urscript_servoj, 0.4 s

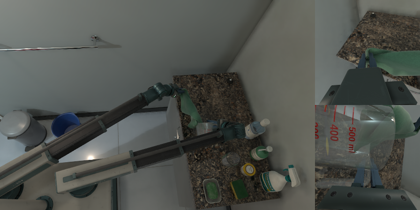R joints 80 202 199 -146 100 -167, 318 -894 948, 51 28 -81, 85 -6 52, 12. L joints -61 233 226 5 -40 -5, 537 -753 988, 32 -69 -65, -90 -43 1, 9. Torso joints 654. Camera -75 -443 2075, 43 -12 -90, -12 -99 7
servoj([1.3880, 0.202, 0.199, -2.5408, 1.7523, -2.9209]) # right
rq_move(216) # right
servoj([-1.0727, 0.233, 0.226, 0.0823, -0.7052, -0.0887]) # left
rq_move(225) # left
set_torso([0.654])

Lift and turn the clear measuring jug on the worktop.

servoj([1.4095, 0.192, 0.189, -2.4573, 1.7946, -2.9518]) # right
rq_move(255) # right
servoj([-1.0771, 0.234, 0.227, 0.0459, -0.7161, -0.0623]) # left
rq_move(242) # left
